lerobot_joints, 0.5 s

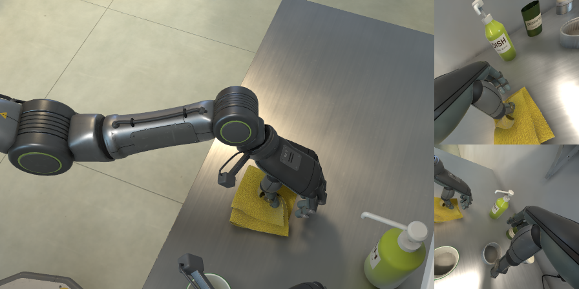R joints 35 23 119 21 -113 20, 645 -296 219, 0 0 -100, 100 0 0, 114, tips 18 -13 147, 25 124 148, 5 125 149, -15 125 145, -33 123 122. L joints 49 -11 57 14 -70 -18, 767 -76 41, -6 -6 -100, -78 63 1, 31, tips 18 -31 148, 25 -80 149, 5 -80 149, -15 -81 145, -32 -83 130. Torso joints 860. Camera 526 -393 965, 16 47 -87, 93 -38 -3
{"right_j1.pos": 34.6, "right_j2.pos": 23.3, "right_j3.pos": 118.9, "right_j4.pos": 21.5, "right_j5.pos": -113.5, "right_j6.pos": 19.9, "right_grip.pos": 100, "right_thumb_x.pos": 17.7, "right_thumb_y.pos": -12.6, "right_thumb_z.pos": 147.0, "right_index_x.pos": 25.1, "right_index_y.pos": 124.1, "right_index_z.pos": 148.4, "right_middle_x.pos": 4.7, "right_middle_y.pos": 124.6, "right_middle_z.pos": 149.1, "right_ring_x.pos": -14.9, "right_ring_y.pos": 125.1, "right_ring_z.pos": 144.7, "right_little_x.pos": -33.4, "right_little_y.pos": 122.9, "right_little_z.pos": 122.4, "left_j1.pos": 49.3, "left_j2.pos": -10.9, "left_j3.pos": 57.3, "left_j4.pos": 13.5, "left_j5.pos": -69.9, "left_j6.pos": -18.1, "left_grip.pos": 28, "left_thumb_x.pos": 17.7, "left_thumb_y.pos": -31.2, "left_thumb_z.pos": 147.8, "left_index_x.pos": 24.9, "left_index_y.pos": -80.4, "left_index_z.pos": 149.0, "left_middle_x.pos": 4.6, "left_middle_y.pos": -80.5, "left_middle_z.pos": 149.1, "left_ring_x.pos": -15.2, "left_ring_y.pos": -81.0, "left_ring_z.pos": 144.7, "left_little_x.pos": -32.3, "left_little_y.pos": -83.4, "left_little_z.pos": 130.0, "t1.pos": 860.1}

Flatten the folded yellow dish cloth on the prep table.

{"right_j1.pos": 34.6, "right_j2.pos": 23.3, "right_j3.pos": 118.9, "right_j4.pos": 21.5, "right_j5.pos": -113.4, "right_j6.pos": 19.9, "right_grip.pos": 100, "right_thumb_x.pos": 17.7, "right_thumb_y.pos": -12.6, "right_thumb_z.pos": 147.0, "right_index_x.pos": 25.1, "right_index_y.pos": 124.1, "right_index_z.pos": 148.4, "right_middle_x.pos": 4.7, "right_middle_y.pos": 124.6, "right_middle_z.pos": 149.1, "right_ring_x.pos": -14.9, "right_ring_y.pos": 125.1, "right_ring_z.pos": 144.7, "right_little_x.pos": -33.4, "right_little_y.pos": 122.9, "right_little_z.pos": 122.4, "left_j1.pos": 48.5, "left_j2.pos": -10.1, "left_j3.pos": 65.9, "left_j4.pos": 16.4, "left_j5.pos": -73.2, "left_j6.pos": -17.1, "left_grip.pos": 28, "left_thumb_x.pos": 17.9, "left_thumb_y.pos": -31.2, "left_thumb_z.pos": 147.8, "left_index_x.pos": 24.8, "left_index_y.pos": -79.9, "left_index_z.pos": 149.2, "left_middle_x.pos": 4.6, "left_middle_y.pos": -80.2, "left_middle_z.pos": 149.2, "left_ring_x.pos": -15.1, "left_ring_y.pos": -80.3, "left_ring_z.pos": 144.6, "left_little_x.pos": -32.4, "left_little_y.pos": -83.6, "left_little_z.pos": 130.0, "t1.pos": 860.0}
